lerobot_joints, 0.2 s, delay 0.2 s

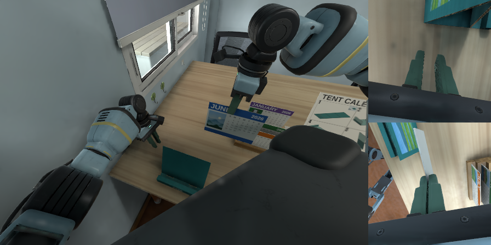R joints 120 75 -78 129 106 -97 18, 362 -312 323, 3 11 -99, 63 -77 -7, 1. L joints 85 -17 -50 33 54 -96 -106, 523 -92 83, -27 -17 -95, -53 85 0, 18. Torso joints 444. Head -29 48. Camera 161 -38 606, 59 -32 -74, -48 -88 0
{"right_j1.pos": 119.7, "right_j2.pos": 74.6, "right_j3.pos": -78.2, "right_j4.pos": 129.1, "right_j5.pos": 105.9, "right_j6.pos": -97.3, "right_j7.pos": 17.5, "right_grip.pos": 1, "left_j1.pos": 84.5, "left_j2.pos": -17.5, "left_j3.pos": -49.8, "left_j4.pos": 33.2, "left_j5.pos": 54.0, "left_j6.pos": -95.6, "left_j7.pos": -106.3, "left_grip.pos": 16, "t1.pos": 444.5, "pan.pos": -28.6, "tilt.pos": 48.1}

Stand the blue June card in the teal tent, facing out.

{"right_j1.pos": 119.5, "right_j2.pos": 58.0, "right_j3.pos": -78.5, "right_j4.pos": 130.1, "right_j5.pos": 106.7, "right_j6.pos": -92.8, "right_j7.pos": 34.2, "right_grip.pos": 0, "left_j1.pos": 84.5, "left_j2.pos": -17.5, "left_j3.pos": -49.8, "left_j4.pos": 33.3, "left_j5.pos": 54.0, "left_j6.pos": -95.6, "left_j7.pos": -106.3, "left_grip.pos": 16, "t1.pos": 444.9, "pan.pos": -28.5, "tilt.pos": 48.1}
